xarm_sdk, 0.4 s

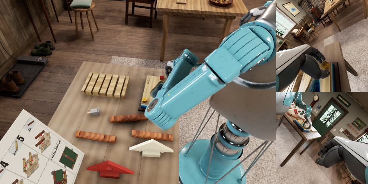R 340 -413 204, 16 30 -94, 47 81 34, 12, tips 16 33 125, 21 60 126, 4 60 125. L 369 118 70, 0 1 -100, -97 26 0, 35, tips 15 -22 124, 24 -72 125, 7 -72 125. Base. Camera -130 717 748, 55 -42 -72, -60 -80 1
right.set_servo_cartesian([340.0, -413.4, 203.5, 160.2, -0.3, 150.1])
right.set_gripper_position(105)
right.move_thumb(15.5, 33.4, 124.7)
right.move_index(21.1, 60.4, 125.9)
right.move_middle(3.8, 60.0, 125.5)
left.set_servo_cartesian([369.5, 118.5, 70.1, 180.0, 0.4, -104.9])
left.set_gripper_position(314)
left.move_thumb(14.8, -21.7, 124.0)
left.move_index(24.3, -72.0, 124.9)
left.move_middle(6.5, -72.3, 125.2)
base.move(0.0, 0.0, 0.0)

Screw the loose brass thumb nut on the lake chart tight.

right.set_servo_cartesian([339.9, -413.5, 203.5, 160.2, -0.3, 150.1])
right.set_gripper_position(99)
right.move_thumb(15.7, 33.9, 124.2)
right.move_index(21.1, 60.8, 125.8)
right.move_middle(4.1, 60.0, 125.7)
left.set_servo_cartesian([370.0, 116.0, 71.5, 180.3, 0.1, -107.4])
left.set_gripper_position(156)
left.move_thumb(14.9, -32.0, 124.0)
left.move_index(24.3, -61.9, 124.9)
left.move_middle(6.5, -61.0, 125.2)
